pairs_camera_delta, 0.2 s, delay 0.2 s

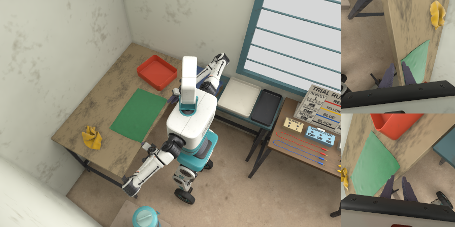R -1 -97 2122, -55 44 71, 83 15 54, 28. L -195 238 1927, -39 -12 92, -68 -63 -37, 28. Base. Camera 2596, -4 -52 -85

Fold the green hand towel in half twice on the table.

R: position x=-2 y=+0 z=+2 rotation rx=-0.1 ry=+0.2 rz=-0.1 | L: position x=-2 y=+0 z=+2 rotation rx=-0.1 ry=+0.1 rz=-0.1 | base forward=+2 left=+0 turn_left=+0.0
